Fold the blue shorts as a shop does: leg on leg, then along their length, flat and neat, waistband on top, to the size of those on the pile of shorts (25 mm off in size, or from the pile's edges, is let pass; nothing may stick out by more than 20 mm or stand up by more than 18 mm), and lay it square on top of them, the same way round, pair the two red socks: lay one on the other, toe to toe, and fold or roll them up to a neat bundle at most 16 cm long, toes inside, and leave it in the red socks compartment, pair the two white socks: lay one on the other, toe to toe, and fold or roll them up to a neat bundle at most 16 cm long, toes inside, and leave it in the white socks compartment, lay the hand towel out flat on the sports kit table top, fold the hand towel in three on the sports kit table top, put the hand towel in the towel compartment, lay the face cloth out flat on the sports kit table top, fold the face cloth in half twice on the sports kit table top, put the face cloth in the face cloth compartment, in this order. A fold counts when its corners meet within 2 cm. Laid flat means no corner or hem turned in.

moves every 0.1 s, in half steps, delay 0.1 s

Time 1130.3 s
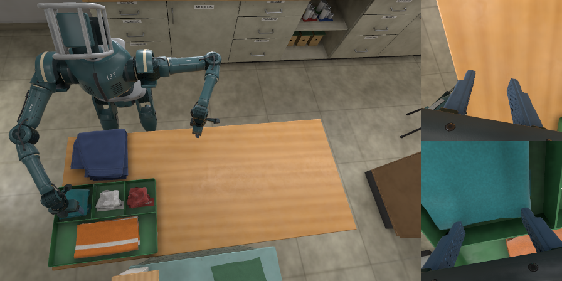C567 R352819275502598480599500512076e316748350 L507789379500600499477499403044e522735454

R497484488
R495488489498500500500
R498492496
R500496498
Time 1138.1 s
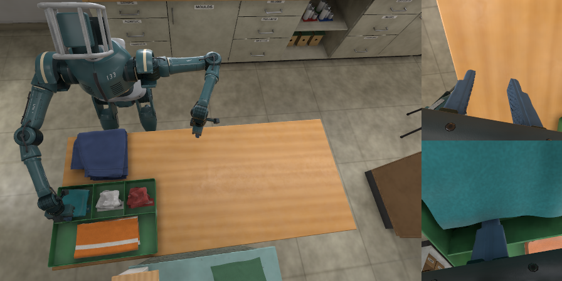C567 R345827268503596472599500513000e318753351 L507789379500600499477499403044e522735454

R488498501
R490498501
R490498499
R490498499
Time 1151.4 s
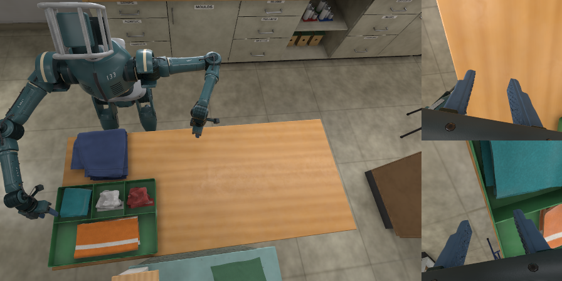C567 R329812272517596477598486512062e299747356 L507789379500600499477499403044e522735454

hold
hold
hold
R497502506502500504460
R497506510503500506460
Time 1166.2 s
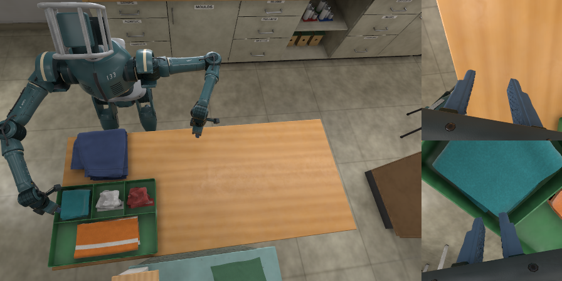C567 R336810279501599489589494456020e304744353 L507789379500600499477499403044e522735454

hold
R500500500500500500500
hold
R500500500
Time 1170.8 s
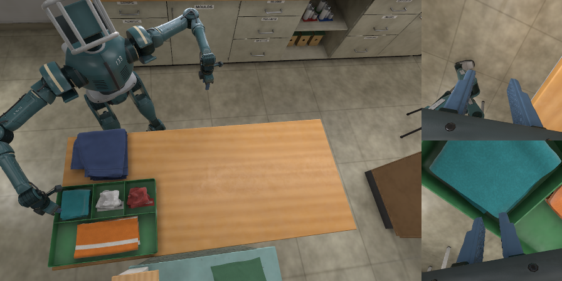C567 R337810279501599489588494454020e296739347 L516789458501600499530499404044e491735530

R475498506500504500500 B498500512
R478500505500504500500 B499500511
R482502503 B499499509
R483502502502504501500 B499499507
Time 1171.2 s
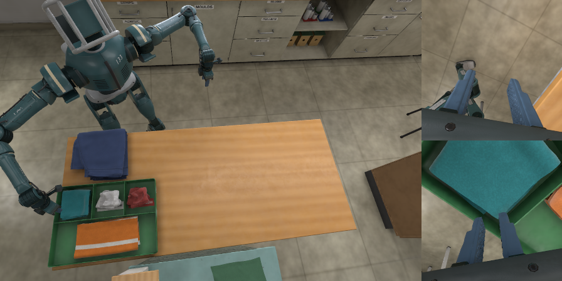C567 R337810279501599489588494454020e296738347 L515789464501600499533499406044e488735535

R486500501 B499500506
R490498502500502500500 B499500505
R496498502
R497500500
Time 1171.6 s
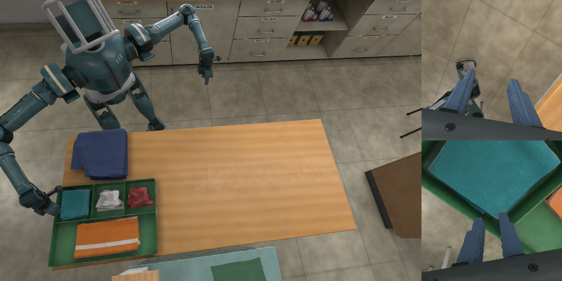C567 R337810279501599489588494454020e297738346 L515789466501600499535499406044e486735537

hold
hold
hold
E493499
E472496
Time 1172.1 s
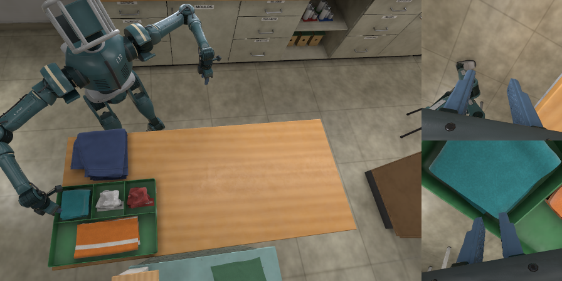C567 R337810279501599489588494454020e296738346 L515789466501600499535499406044e486735537

E440493
E407489
E381486
E370485
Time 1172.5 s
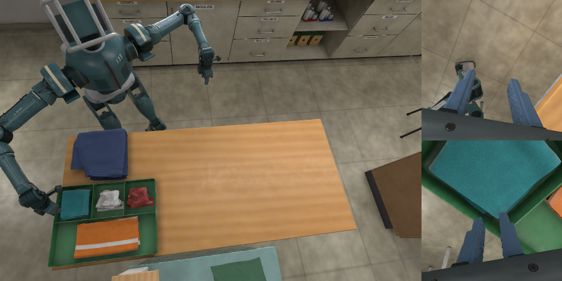C567 R337810279501599489588494454020e296738346 L515789466501600499535499406044e486735537

E375485
E397488
E432492
hold
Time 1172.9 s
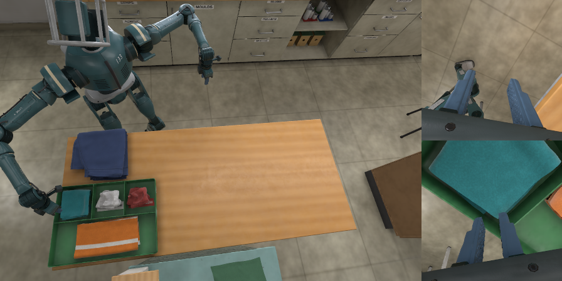C567 R337810279501599489588494454020e296738346 L515789466501600499535499406044e486735537

hold
hold
hold
hold
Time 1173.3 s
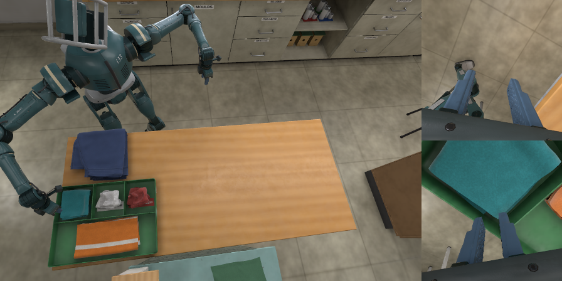C567 R337810279501599489588494454020e296738346 L515789466501600499535499406044e486735537

hold
R504504501502508500514
R508508501502518500500
R512512500504526499500
R514512498504530497500
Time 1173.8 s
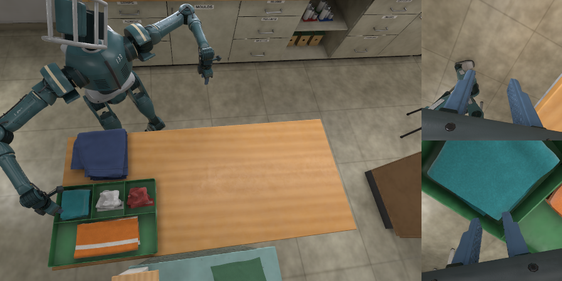C567 R338811279501600490585494448033e297738346 L515789466501600499535499406044e486735537

R514512498504532497500
R512512498504534499500
R512512500504534499500
R514512500504534497500
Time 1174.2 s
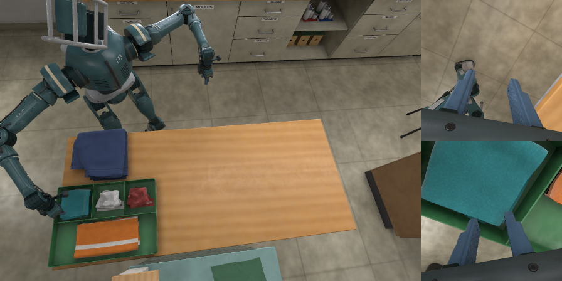C567 R340813279500600493571495430034e300740344 L515789466501600499535499406044e486735537

R512514498504534497500
R508514497506534499500
R508514499506534499500
R508514499504534499500
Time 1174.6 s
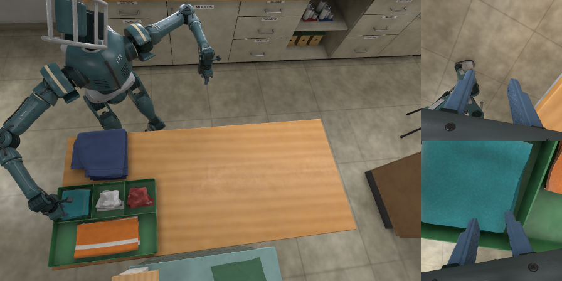C567 R343816279500600496551497414034e304741342 L515789466501600499535499406044e486735537

R508514499502532500500
R508514499502534500500
R506516499502534500500
R506518499502532500500
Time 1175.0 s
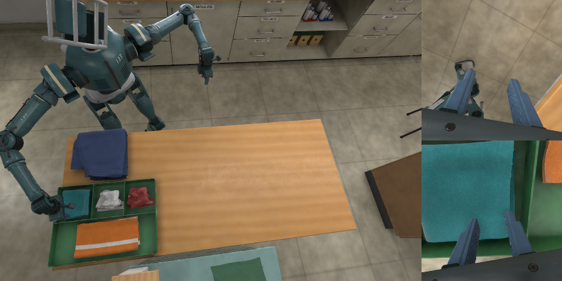C567 R344819279499600499528499404034e306743340 L515789466501600499535499406044e486735537

R504520497502520500500
R504522497502510500500
R502520500
R500516502
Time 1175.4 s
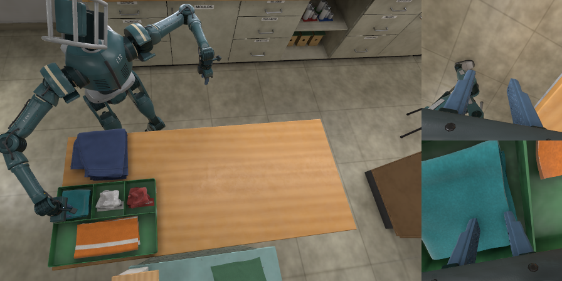C567 R345823279500600501512501401034e309745339 L515789466501600499535499406044e486735537

hold
R500504500
R500502500
hold
hold
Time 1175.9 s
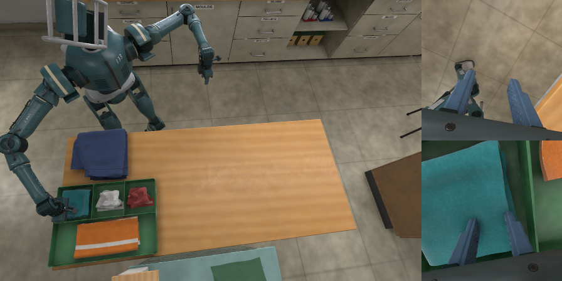C567 R345825279500600501512501401034e310746339 L515789466501600499535499406044e486735537

hold
R500502500
hold
R500504500
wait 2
R500504500
hold
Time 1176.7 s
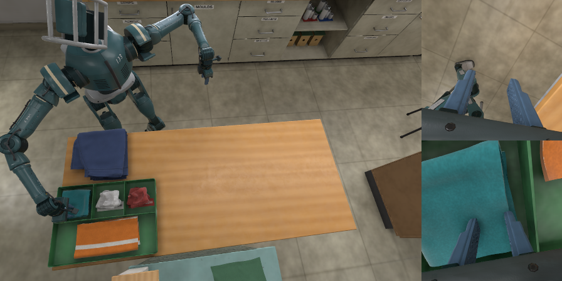C567 R345826279500600501512501401034e310746339 L515789466501600499535499406044e486735537

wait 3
R500502502
R499504504
R497504507
R497502508
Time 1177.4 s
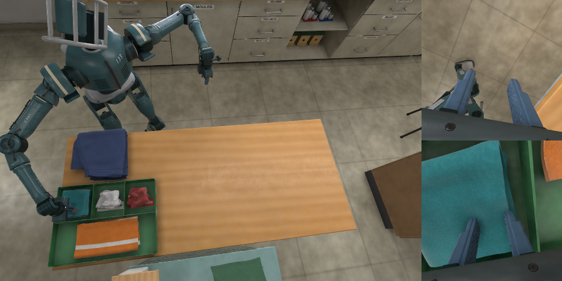C567 R345826279500600501512501401034e309746339 L515789466501600499535499406044e486735537

R496502511
R496504511
R497504508500500500500
R497504508
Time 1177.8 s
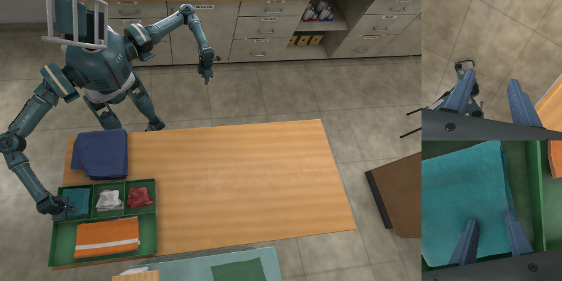C567 R345826281500600500512500401034e308745340 L515789466501600499535499406044e486735537

R495502509
R495502509
R497504508
hold
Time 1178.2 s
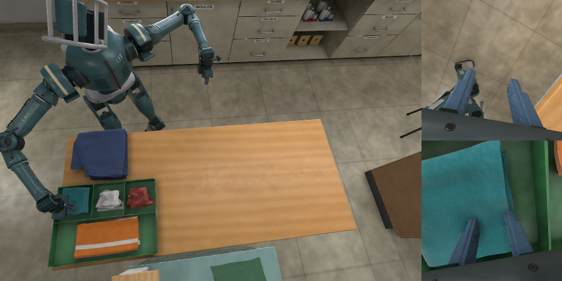C567 R344826282500600500512500401034e306745341 L515789466501600499535499406044e486735537

hold
hold
R500494500500500500503
R500488500502500500500
R504486497
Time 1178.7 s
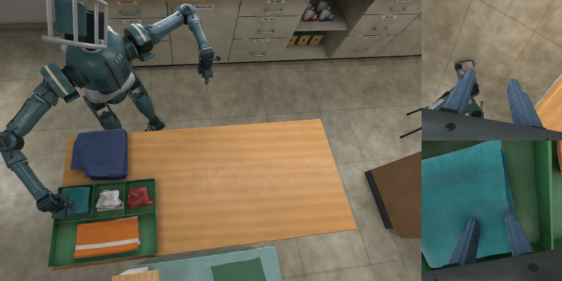C567 R344826283500600500512500401035e305744341 L515789466501600499535499406044e486735537

R507486493504500501500
R510490486504498501500
R512496482504498501500
R512500482504500501500
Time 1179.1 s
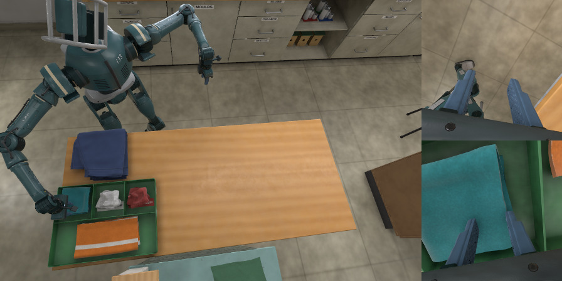C567 R345823281499600503512503401037e308745340 L515789466501600499535499406044e486735537

R512502484504500501500
R510508488502500500500
R505516493
R500518498
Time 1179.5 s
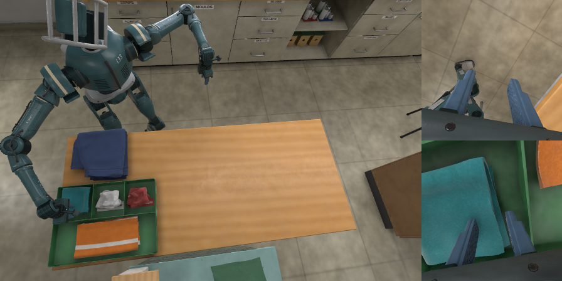C567 R348824278499600505513506401037e313746337 L515789466501600499535499406044e486735537

R500514500
R500508500
hold
hold
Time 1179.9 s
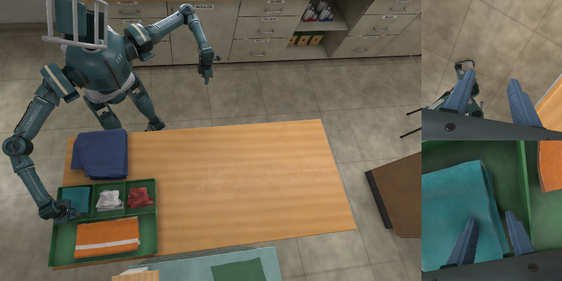C567 R348826278499600505512505401037e315747337 L515789466501600499535499406044e486735537

R500504500
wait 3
R500504500
hold
R500504500
hold
R500504500
hold
hold
R498504502500500500463
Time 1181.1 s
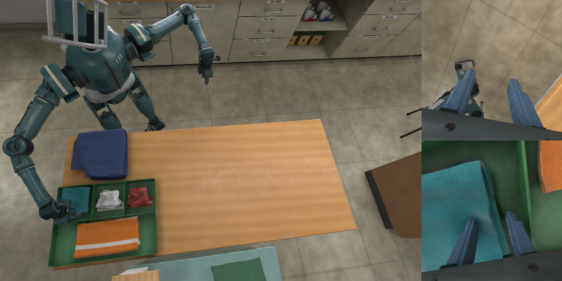C567 R348827278499600505513505401037e315748337 L515789466501600499535499406044e486735537

R499504506
R497504510
R497504510
R497502510
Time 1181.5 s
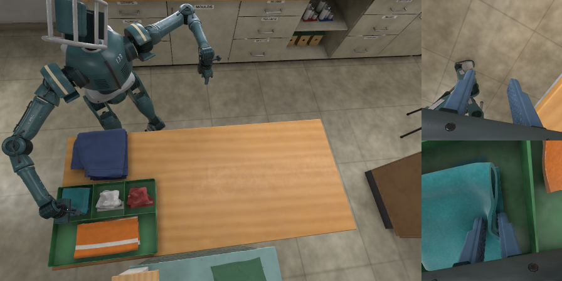C567 R348827279499600506513506401018e314747337 L515789467501600499535499406044e486735537

R498504512
R498506512
hold
R499504504
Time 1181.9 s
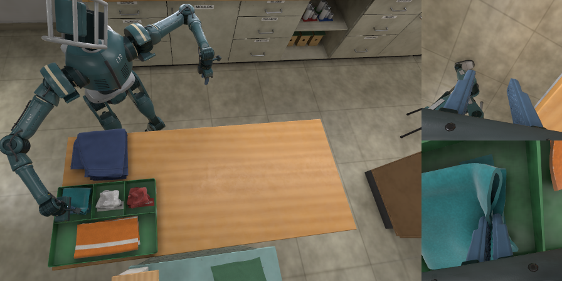C567 R348826281499600505513505401005e311747338 L515789467501600499535499406044e486735537

R498504502
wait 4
R500496500502500500500
R498492502504500501500
R498486502506502501500
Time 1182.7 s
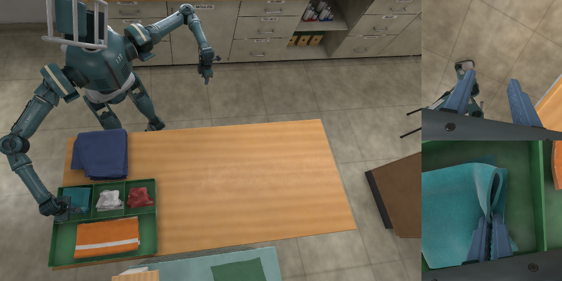C567 R348825281499600505513505401005e311746338 L515789466501600499535499406044e486735537

R499482504506502501500
R499476506506500501500
R499474506506500501500
R499474506506500501500
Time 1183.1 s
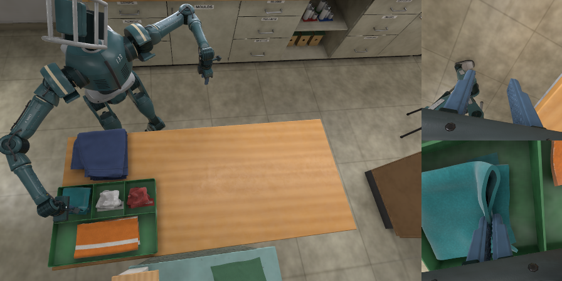C567 R347822282498600510512510401005e311745338 L515789466501600499535499406044e486735537

R499478506506500501500
R499484506506500501500
R501488506
hold
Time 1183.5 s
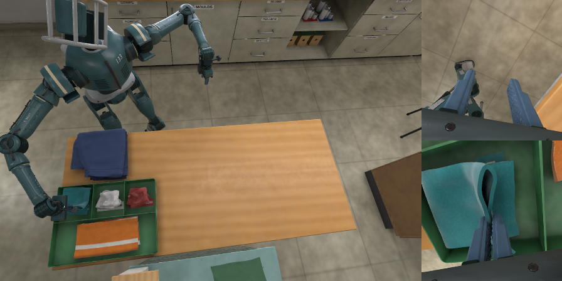C567 R347817284498599514512514402005e311744338 L515789466501600499535499406044e486735537

R500498500502500500500
hold
hold
hold
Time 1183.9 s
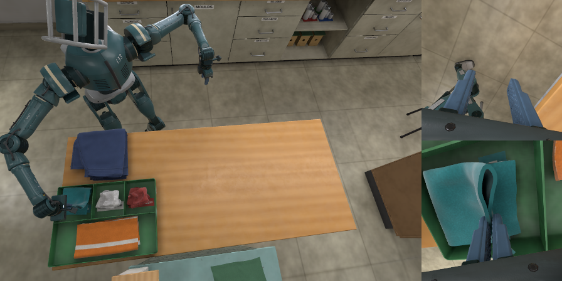C567 R347816284498599515512515402005e311744338 L515789466501600499535499406044e486735537

R501494508
R500488514498500500500
R499480518
R499476518498500498500
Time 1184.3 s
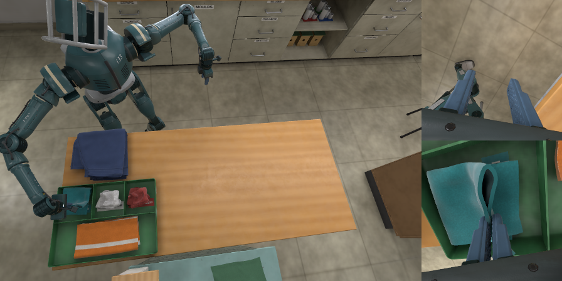C567 R347815285498599514512514402005e309743339 L515789466501600499535499406044e486735537

R501474520498500498500
R499474520498500500500
R499472518498500500500
R500470516496500499500
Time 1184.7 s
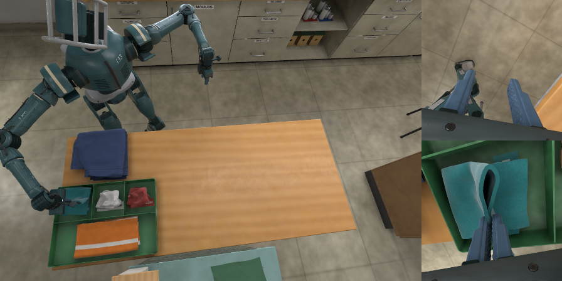C567 R347811289498599512512512401005e304741341 L515789466501600499535499406044e486735537

R499470518494500499500
R499472520494500499500
R499472520494500499500
R499470518492500499500
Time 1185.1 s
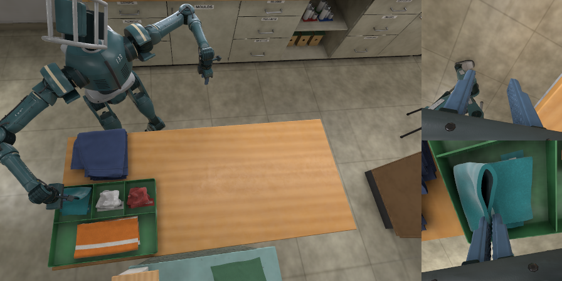C567 R347804293499600508512508401005e299738345 L515789466501600499535499406044e486735537

R498468516492500499500
R500470512492500499500
R501470506494500499500
R500470500
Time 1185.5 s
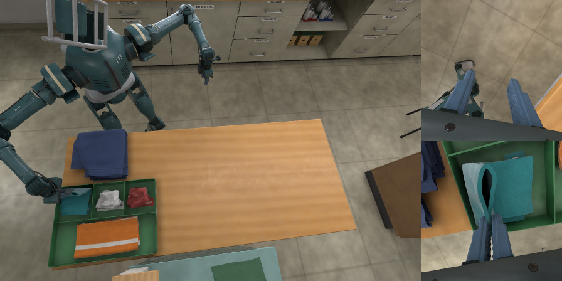C567 R347797297499600502512502401005e294736348 L515789466501600499535499406044e486735537

R499466496
R499466494
R501466492
R502464488
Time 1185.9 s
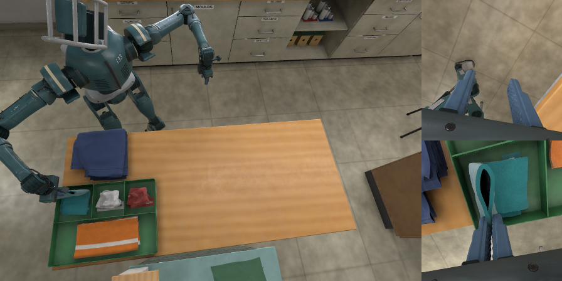C567 R347790297500600501512501401005e294735348 L515789466501600499535499406044e486735537

R502466488498500500500
R504468487
R504468489
R503468490
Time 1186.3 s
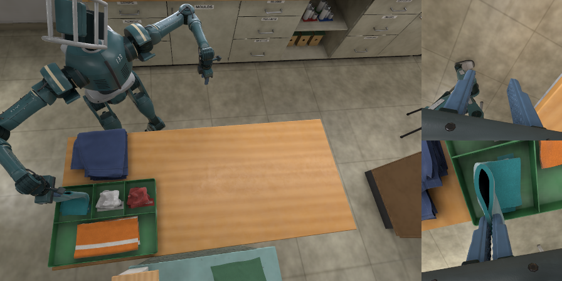C567 R347783294500600500512500401005e295735347 L515789466501600499535499406044e486735537

R502470488
R504470483
R503470481
R501472478
